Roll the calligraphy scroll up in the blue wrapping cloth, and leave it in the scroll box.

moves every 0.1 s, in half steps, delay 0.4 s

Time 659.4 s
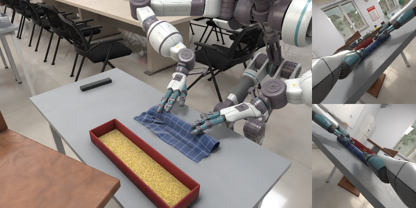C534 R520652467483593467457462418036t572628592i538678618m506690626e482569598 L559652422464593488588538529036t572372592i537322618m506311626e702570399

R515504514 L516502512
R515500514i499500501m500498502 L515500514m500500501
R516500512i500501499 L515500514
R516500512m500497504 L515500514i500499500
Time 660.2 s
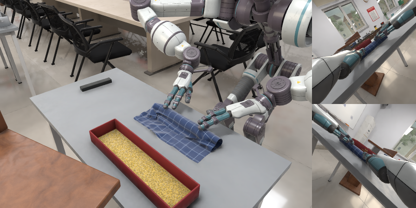C534 R527652474483593466457462418036t572628592i538677620m506692623e482571600 L566652428464592488588538529036t572372592i538323620m506309624e709571401

R514502511m501495505e501500498 L515502514
R516506512 L516504512i500498498
R516504512 L514504511e503492502
R514504511m500499502 L513506510i500498497m500502502e502490501
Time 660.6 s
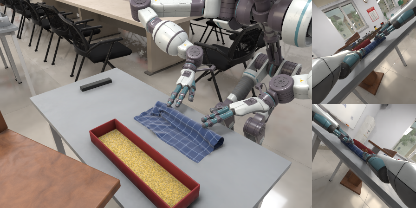C534 R531652476482592466457462418035t572628592i538677619m506690625e482571601 L569652431464592488588538529036t572372592i538323621m506309625e712572402

R508504506m500501500 L507502508e500494500
R503502502m500502498 Li500501500m500499500e500500500
Rm500502498 Lm500498499
hold
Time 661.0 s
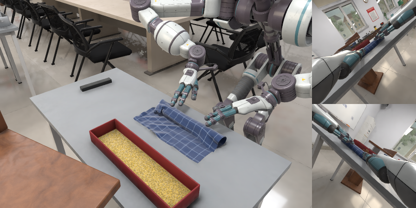C534 R534653479483593467457462418034t572628592i538677619m507687628e482572601 L573653433464592488588538529035t572372592i538322619m506312626e714571403

hold
R494500495 L495500496
R487498490 L489498492
R484498488 L484498488
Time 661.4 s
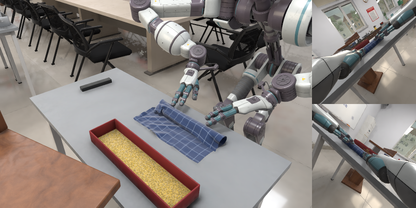C534 R534653480483593467457463418035t572628592i538677619m507690626e482572601 L573653434464593488588538529035t572372592i538323619m506310626e714571403

R486498489 L484498488
R486498489 L485498486
R484498488m499499501e501492496 L485500486m500502501
R484500488e500490493 L485502486
R487500488 L486502489
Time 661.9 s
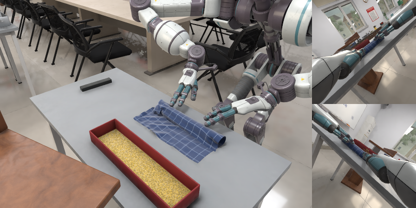C534 R532652478483593467457463418036t572628592i538677619m507690625e482571601 L571652432464593488588538529036t572372592i538323619m506309625e711570402

R485500486 L486502489m500502502
R484502488 L484502488m500502503
R484504488 L485504486
R484504488m500497502 L487506488m500503504
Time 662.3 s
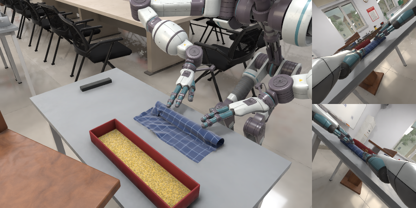C534 R529652475483593467457463418036t572628592i538677619m506691625e482570600 L568652429464592488588538529036t572372592i538323619m507309624e709570401

R484504488m500497503 L487504488
R486504489m500496504e500492493 L484502488m500504505
R486502489 L484502488
R484500488 L484502488m500504505
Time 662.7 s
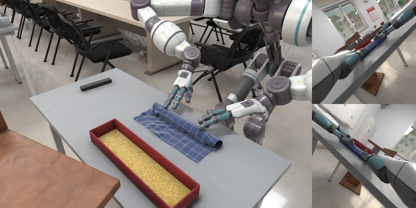C534 R526652472483593467457462418036t572628592i538677619m506692624e482570600 L564652427464592488588538529036t572372592i538323619m506309623e706569400

R485500486m500496505 L487500488
R487500488 L487498488
Rm500497504 Li499500501
R497502498 Lm499500500
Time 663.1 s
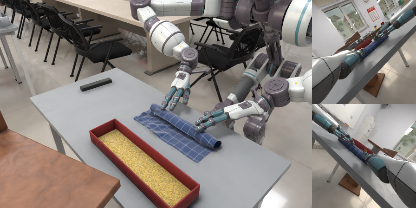C534 R522652470482593466457462418036t572628592i538677619m507691624e482569599 L561652424464592488588538529036t572372592i538323619m506310625e703568399

Lm500498498
Rm500499502
Rm500499501 Li500502502m500499498
hold
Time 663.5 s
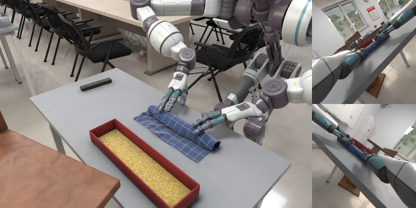C534 R520652468483593467457463418035t572628592i538678619m506688627e482569598 L559652422464593488588538529035t572372592i538322618m506313628e702568399

hold
hold
Rm499500500
Ri500499501
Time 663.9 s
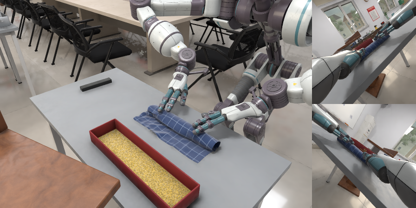C534 R520652468483593467457462418035t572628592i538678619m506689627e482569598 L559652422464592488588538529035t572372592i538322619m506311627e702568399

hold
hold
hold
R494502495 L492502494
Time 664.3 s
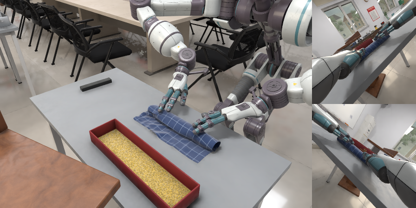C534 R520652468483593467457462418035t572628592i538678619m506689627e482569598 L559652422464592488588538529035t572372592i538323619m506311626e702568399

R487502490m500501500 L486502489i499501502
R484504488i499499502e499492492 L484502488
R484504488m501500499 L486504489i499502502
R484504488 L486506489i500503503
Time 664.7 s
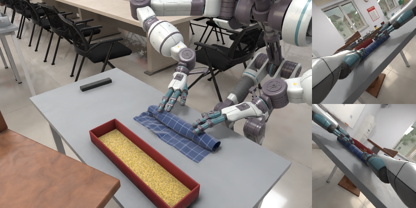C534 R520652467483593467457462418035t572628592i538678619m506689627e482569598 L559652422464592488588538529035t572372592i538323619m506311626e702568399

R484504488i499497504 L486506489
R486508489i499497503m500500499 L485508486i500503503
R486510489 L485508486
R487512488i500497503m499501497 L484510488i500504504
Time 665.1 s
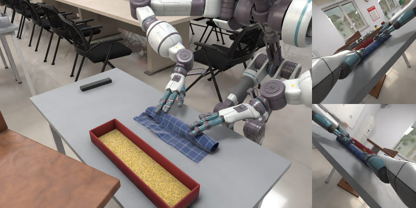C534 R517652465482592466457462418036t572628592i538678619m507689627e482568597 L556652419464592488588538529036t572372592i537322618m506311626e699568398

R487512488m499502496e501496486 L484510488
R487512488m499502496e501494486 L486510489
R487512488m500503494e501496486 L487510490
R487514490m500504493 L489512492
